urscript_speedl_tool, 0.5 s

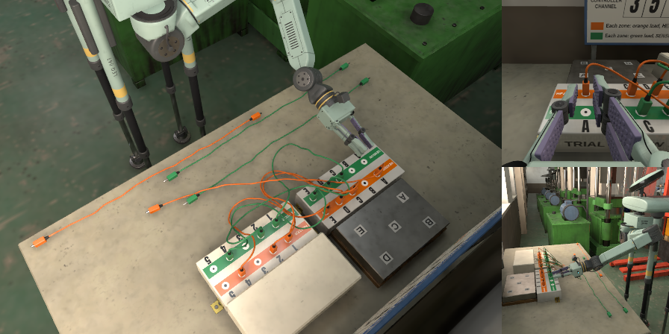R 317 892 609, 59 20 -78, -80 0 -60, 21. Base. Camera 1009, 1 86 52, 100 -1 0

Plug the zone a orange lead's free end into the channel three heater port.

speedl(in_tool([0.013, 0.037, -0.061, 0.21, 0.09, -0.25]), a=5)
rq_move(210)
set_base([0.000, 0.000, 0.000])
